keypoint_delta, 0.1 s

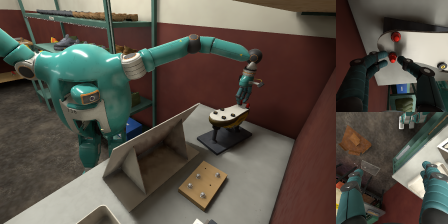R -672 132 438, 0 100 0, 100 0 7, 126, tips 0 -75 146, 12 74 147, -12 74 147. L 414 402 825, 0 100 1, -77 1 -64, 21, tips 0 20 145, 12 -18 146, -12 -17 146. Base. Camera 600, 2 51 86, 100 -4 0

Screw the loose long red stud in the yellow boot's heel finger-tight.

R500500500 L499499500514500481488500516t500502501i500497501m500496500 B500500500
